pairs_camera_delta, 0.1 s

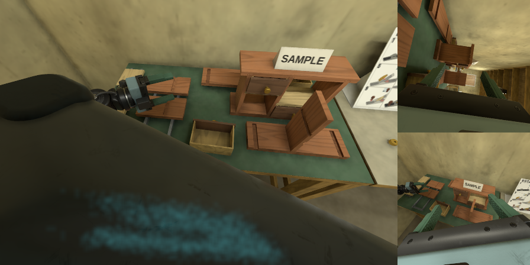R 313 -79 104, -18 -46 87, 92 -39 -1, 110. L -95 -147 508, 90 -32 28, 11 -47 -88, 84. Base. Head 28 58. Camera 537, 0 -53 -85

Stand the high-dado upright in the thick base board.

R: position x=+0 y=+0 z=+0 rotation rx=-0.1 ry=+0.0 rz=+0.0 | L: position x=-26 y=-3 z=+1 rotation rx=-1.0 ry=-0.5 rz=-5.6 | base forward=+0 left=+0 turn_left=+0.0 | head pan=+0.2 tilt=+0.0
